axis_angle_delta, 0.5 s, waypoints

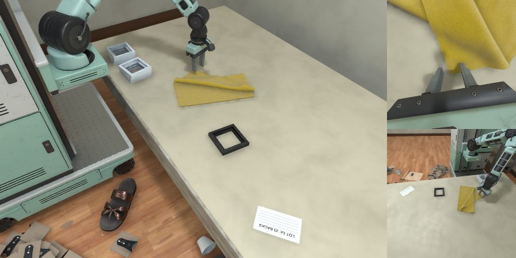R 718 -161 35, 0 0 -100, -95 -32 0, 41. Camera 101 -1101 781, 37 59 -72, 85 -53 0

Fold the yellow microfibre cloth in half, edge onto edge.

position: -0.6 -0.2 -2.2; rotation: -0.03 0.99 0.10 0.1; gripper: 2.0
